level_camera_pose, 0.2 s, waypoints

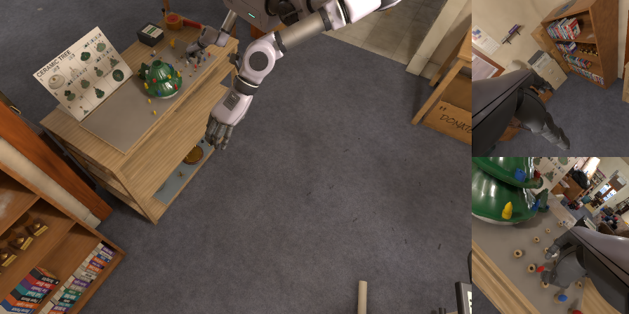R -266 1247 1371, 0 100 1, -95 0 32, 13, tips 15 27 124, 22 65 125, 5 44 74, -11 40 66, -27 38 60. L -45 706 511, 0 100 0, 75 0 66, 96, tips 15 12 123, 26 -105 124, 5 -106 125, -16 -106 122, -40 -102 103. Base. Camera 2172, -2 86 51, 100 2 0
R433812593500600501405500532013t500500500i500500500m500500500r500500500l500500500 L489676378500600500575500566096t500500500i500500500m500500500r500500500l500500500 B500500500

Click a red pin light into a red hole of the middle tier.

R434816593m500499500r500500499
